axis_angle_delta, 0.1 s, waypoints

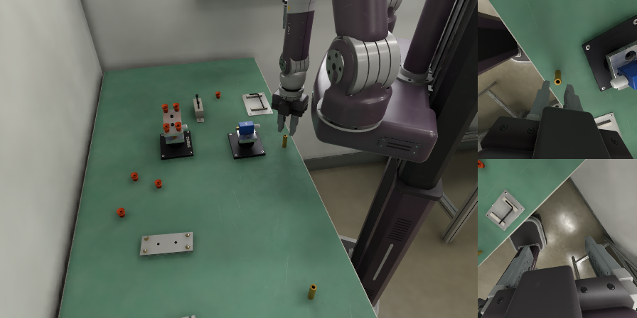R 322 -434 1066, 0 0 -100, 0 -100 0, 94. L 223 -43 888, 0 0 -100, 99 -16 0, 28. Base. Camera 74 808 1554, 25 -69 -68, -94 -34 -1

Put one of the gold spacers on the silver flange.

right position: -0.1 0.0 0.0; rotation: -0.79 -0.62 -0.02 0.1
left position: 0.0 0.1 -1.2; rotation: 0.52 0.32 -0.79 0.5
base: 0.0 0.0 0.0
